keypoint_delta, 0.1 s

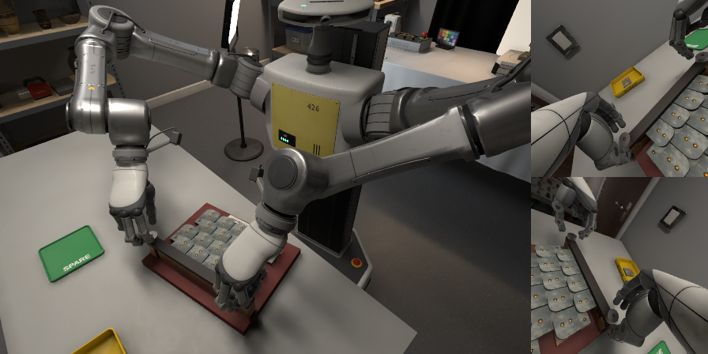R -268 490 427, 0 100 0, -3 0 -100, 34, tips 14 25 134, 26 75 136, 7 76 135, -11 43 71. L -54 492 285, 0 100 0, 73 0 69, 35, tips 14 -25 134, 26 -76 135, 7 -76 135, -11 -43 72. Base. Camera 589, -2 64 77, 100 4 0

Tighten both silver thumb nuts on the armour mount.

R501501499499500495499500504t500500500i500500500r500500500 L503500499503500483491499517t500500500i500500500m500500500r500500500 B500500500
